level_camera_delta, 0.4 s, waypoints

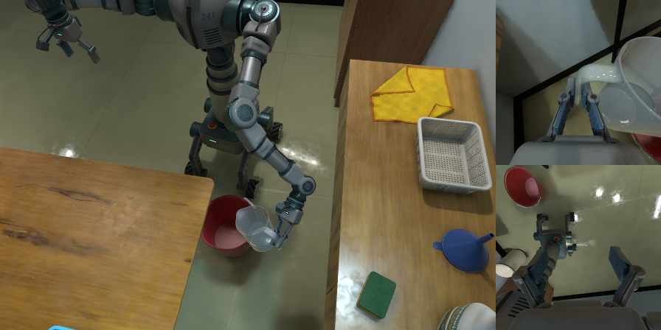R -580 686 836, 0 100 0, -93 0 36, 96. L 33 1076 329, -44 45 -78, -76 27 59, 9. Base. Camera 1712, -5 86 51, 100 6 0

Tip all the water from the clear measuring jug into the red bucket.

R500500500500500500500 L463577519489514488491 B500500500
